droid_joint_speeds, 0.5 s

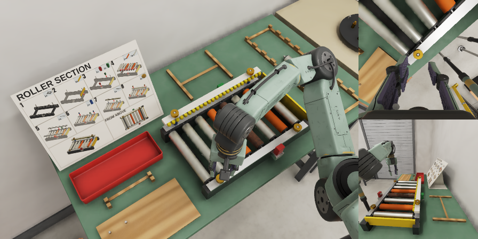R joints 31 110 -60 127 124 -101 149, 472 200 1011, 0 0 -100, -70 -71 0, 40. Torso joints 616. Base. Camera 236 486 1815, 46 -29 -84, -55 -84 -2

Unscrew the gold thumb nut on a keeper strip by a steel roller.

[0.03, -0.10, -0.17, 0.14, -0.17, 0.11, 0.01, 0.67, 0.000, 0.000, 0.000, 0.000]
